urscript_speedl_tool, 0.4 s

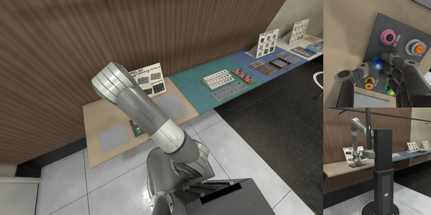R -163 827 477, 0 100 0, 70 0 -71, 23, tips 0 -23 175, 30 18 177, 0 24 179, -30 16 177. Base. Camera 872, 0 82 57, 100 0 0

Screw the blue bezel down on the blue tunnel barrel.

speedl(in_tool([0.002, -0.001, 0.001, 0.00, 0.00, 0.31]), a=5)
rq_move(200)
set_thumb([0.000, -0.018, 0.002])
set_index([0.000, 0.017, 0.000])
set_middle([0.000, 0.018, 0.003])
set_ring([0.000, 0.020, 0.000])
set_base([0.000, 0.000, 0.000])
